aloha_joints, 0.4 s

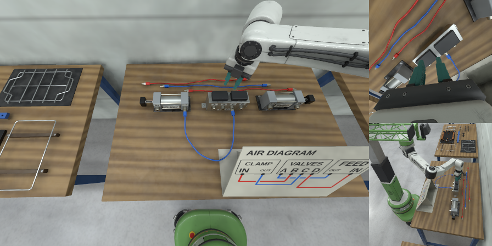R joints 46 84 -105 108 80 -78 -86, 843 4 1031, -1 1 -100, -50 -87 0, 30. Torso joints 580. Base. Head 0 69. Camera 498 195 1475, 36 0 -93, 0 -100 0
[0.800, 1.468, -1.833, 1.878, 1.402, -1.353, -1.508, 0.31, 0.580, 0.000, 0.000, 0.000, 0.000, 1.201]

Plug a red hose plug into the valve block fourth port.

[0.801, 1.468, -1.833, 1.881, 1.402, -1.353, -1.506, 0.31, 0.580, 0.051, -0.015, -0.001, 0.000, 1.201]
